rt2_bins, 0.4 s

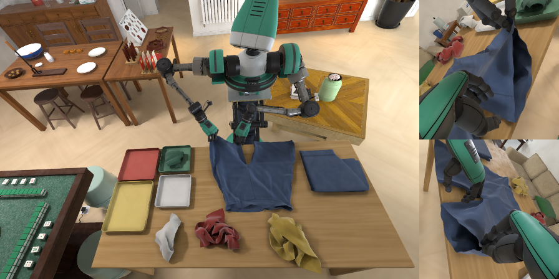R 332 -248 139, 1 0 -100, 67 74 0, 0, tips 13 41 125, 22 50 126, 2 51 126, -13 47 122, -28 49 109. L 318 -90 85, 0 0 -100, -82 57 0, 35, tips 15 -22 124, 21 -71 125, 4 -72 125, -12 -72 122, -27 -74 110. Base. Camera 1100 -172 1108, -61 -8 -79, -1 100 -9

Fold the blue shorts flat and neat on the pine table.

0 128 134 139 128 128 128 255 128 128 128 128 128 128 128 128 128 128 128 128 128 128 128 128 128 128 128 128 128 161 128 128 128 128 128 128 128 128 128 128 128 128 128 128 128 128 128 128
